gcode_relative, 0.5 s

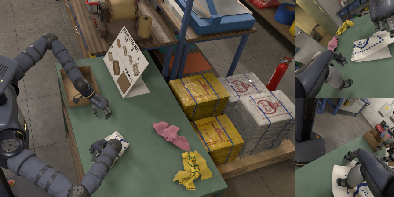R 444 -173 894, 1 1 -100, -40 92 1, 52, tips 15 13 125, 24 80 126, 6 80 126, -10 40 66, -22 39 59. L 527 55 940, 10 -10 -99, -76 64 -14, 47, tips 16 -15 125, 24 -77 126, 6 -77 125, -10 -40 66, -21 -39 60. Base. Camera 226 -1037 2270, 33 62 -72, 93 -36 11

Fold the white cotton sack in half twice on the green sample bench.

T1 G91 G1 X-3.9 Y16.4 Z-27.0 A0.3 B-1.1 C17.8 S51.5
T2 G91 G1 X0.3 Y0.3 Z0.1 A0.0 B0.0 C0.0 S47.0
